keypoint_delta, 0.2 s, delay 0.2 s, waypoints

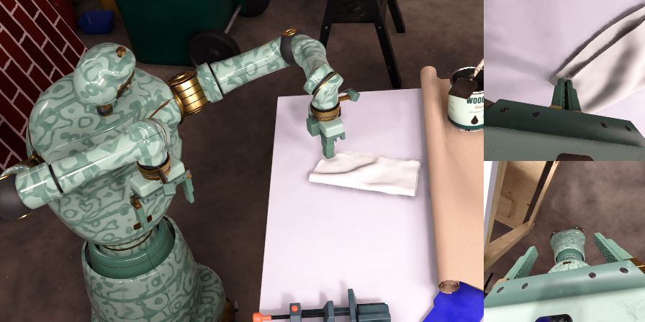R -315 1132 1146, 0 100 0, -78 0 -62, 110. L 55 1218 1385, 0 100 -1, 34 -1 -94, 3. Camera 2188, -9 66 75, 99 13 0

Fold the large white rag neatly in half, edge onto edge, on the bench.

R500500499500499501500499501 L497482501501500497498500506
